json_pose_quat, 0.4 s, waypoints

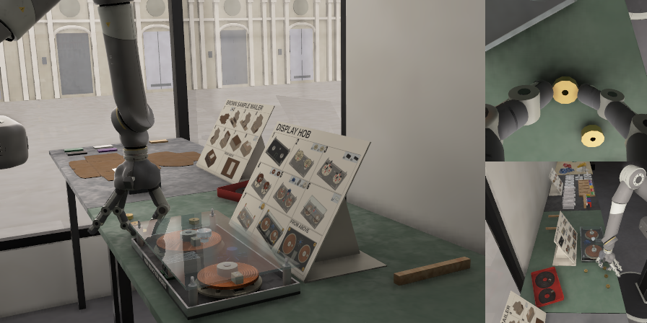R 435 96 873, 0 0 -100, -81 58 0, 23, tips 0 -25 175, 30 115 165, 0 21 177, -30 118 163. Base. Camera -5 -1200 1292, 49 85 -19, 86 -50 -4
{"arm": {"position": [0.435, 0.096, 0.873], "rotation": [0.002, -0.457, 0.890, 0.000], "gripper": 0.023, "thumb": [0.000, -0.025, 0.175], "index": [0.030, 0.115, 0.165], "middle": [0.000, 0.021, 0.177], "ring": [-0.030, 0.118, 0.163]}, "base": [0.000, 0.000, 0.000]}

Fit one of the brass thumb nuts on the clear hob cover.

{"arm": {"position": [0.435, 0.096, 0.897], "gripper": 0.008, "thumb": [0.000, -0.018, 0.174], "index": [0.030, 0.104, 0.172], "middle": [0.000, 0.010, 0.174], "ring": [-0.030, 0.105, 0.171]}}
